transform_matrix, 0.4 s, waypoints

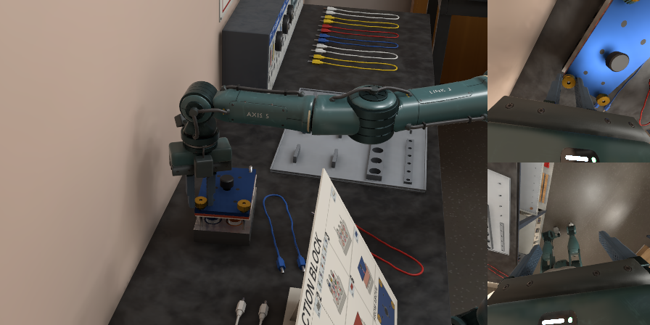R 382 -165 327, 0 0 -100, 0 -100 0, 110. L 221 803 97, 0 1 -100, -13 -99 -1, 25. Base. Camera -882 1143 889, 79 -31 -52, -35 -94 2
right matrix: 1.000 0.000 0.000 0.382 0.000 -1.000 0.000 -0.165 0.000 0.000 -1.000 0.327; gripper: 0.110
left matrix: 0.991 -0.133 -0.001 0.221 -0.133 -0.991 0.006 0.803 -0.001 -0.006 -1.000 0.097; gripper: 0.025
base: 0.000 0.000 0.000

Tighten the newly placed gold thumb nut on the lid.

left matrix: 0.939 -0.345 0.002 0.221 -0.345 -0.939 0.007 0.803 0.000 -0.007 -1.000 0.096; gripper: 0.012
